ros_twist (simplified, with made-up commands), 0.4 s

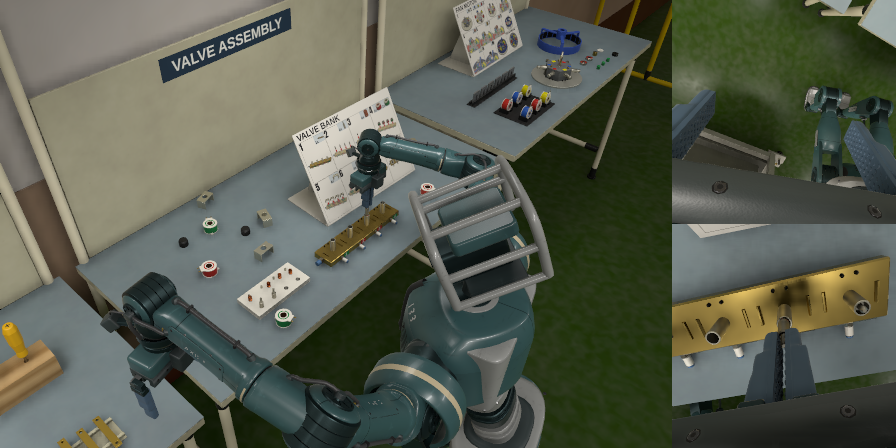R 465 -443 928, 0 0 -100, -22 -98 0, 5. L 395 427 1188, 0 0 -100, 0 -100 0, 110. Base. Camera -115 796 2039, 36 -66 -66, -88 -48 0

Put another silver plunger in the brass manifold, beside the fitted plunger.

right_twist: {linear: {x: 0.000, y: -0.001, z: -0.005}, angular: {x: 0.00, y: 0.00, z: 0.04}}
right_gripper: {position: 0.000}
left_twist: {linear: {x: 0.000, y: 0.000, z: 0.000}, angular: {x: 0.00, y: 0.00, z: 0.00}}
left_gripper: {position: 0.110}
cmd_vel: {linear: {x: 0.000, y: 0.000}, angular: {z: 0.000}}
